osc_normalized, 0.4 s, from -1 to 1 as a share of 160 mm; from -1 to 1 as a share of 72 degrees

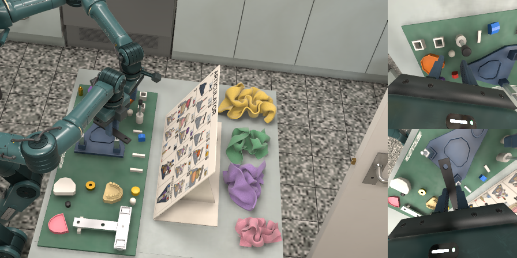R 491 -13 135, 0 0 -100, 54 84 0, 19. L 523 169 74, 0 0 -100, -34 -94 0, 40. Base. Camera 672 -1226 1543, 4 66 -75, 99 6 10

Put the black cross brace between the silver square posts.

[-0.158, 0.046, 0.000, -0.003, 0.001, 0.213, 0.99, 0.000, 0.000, 0.000, 0.000, 0.000, 0.000, 0.27, 0.000, 0.000, 0.000]
